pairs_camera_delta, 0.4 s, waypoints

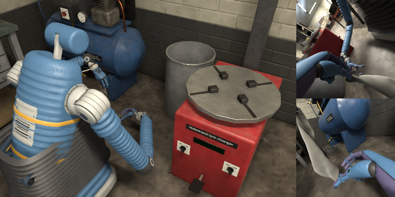R -203 144 2047, -88 35 33, 4 -62 78, 50, tips 15 9 144, 24 74 142, 6 74 142, -9 31 71. L -336 -86 1944, 17 75 64, -73 -34 59, 0, tips 10 -38 143, 21 -46 142, 4 -50 143, -9 -36 58. Camera 1584, -1 -78 -62

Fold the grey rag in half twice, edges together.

R: position x=+0 y=+0 z=+0 grip=+1 thumb thumb_x=+0 thumb_y=+0 thumb_z=-1 index index_x=+0 index_y=+0 index_z=+0 middle middle_x=+0 middle_y=+0 middle_z=+0 ring ring_x=+0 ring_y=+0 ring_z=+0 | L: position x=+0 y=+0 z=+0 rotation rx=-0.1 ry=-0.2 rz=+0.0 thumb thumb_x=+9 thumb_y=-42 thumb_z=-11 index index_x=-3 index_y=+17 index_z=-9 middle middle_x=+1 middle_y=+22 middle_z=-12 ring ring_x=+0 ring_y=+1 ring_z=+0
